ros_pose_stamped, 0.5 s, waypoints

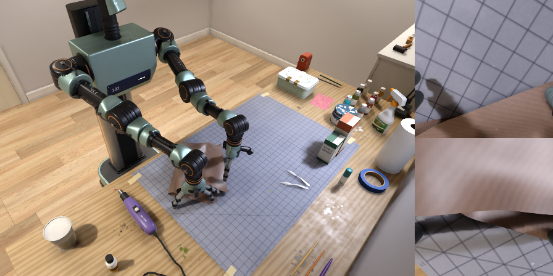R 691 -126 14, -2 0 -100, 48 88 -1, 126, tips 0 -71 145, 12 103 128, -12 72 145. L 674 108 28, -1 2 -100, 42 -91 -3, 124, tips 0 71 145, 12 -70 146, -12 -70 147. Camera 1114 -515 916, -49 52 -70, 70 71 4
right_pose: {position: {x: 0.6910, y: -0.1255, z: 0.0142}, orientation: {x: -0.248, y: -0.969, z: 0.001, w: 0.009}}
right_gripper: {position: 0.1261}
right_thumb: {thumb_x: 0.0000, thumb_y: -0.0709, thumb_z: 0.1451}
right_index: {index_x: 0.0115, index_y: 0.1034, index_z: 0.1281}
right_middle: {middle_x: -0.0115, middle_y: 0.0723, middle_z: 0.1450}
left_pose: {position: {x: 0.6741, y: 0.1080, z: 0.0282}, orientation: {x: -0.976, y: -0.217, z: 0.005, w: 0.012}}
left_gripper: {position: 0.1240}
left_thumb: {thumb_x: 0.0000, thumb_y: 0.0711, thumb_z: 0.1454}
left_index: {index_x: 0.0115, index_y: -0.0701, index_z: 0.1465}
left_middle: {middle_x: -0.0115, middle_y: -0.0698, middle_z: 0.1469}

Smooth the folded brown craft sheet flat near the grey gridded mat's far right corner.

right_pose: {position: {x: 0.6865, y: -0.1261, z: 0.0086}, orientation: {x: -0.244, y: -0.970, z: 0.008, w: 0.012}}
right_thumb: {thumb_x: 0.0000, thumb_y: -0.0706, thumb_z: 0.1454}
right_index: {index_x: 0.0115, index_y: 0.1035, index_z: 0.1273}
right_middle: {middle_x: -0.0115, middle_y: 0.0693, middle_z: 0.1461}
left_pose: {position: {x: 0.6746, y: 0.1086, z: 0.0162}, orientation: {x: -0.976, y: -0.217, z: 0.005, w: 0.012}}
left_thumb: {thumb_x: 0.0000, thumb_y: 0.0707, thumb_z: 0.1455}
left_index: {index_x: 0.0115, index_y: -0.0702, index_z: 0.1464}
left_middle: {middle_x: -0.0115, middle_y: -0.0701, middle_z: 0.1468}
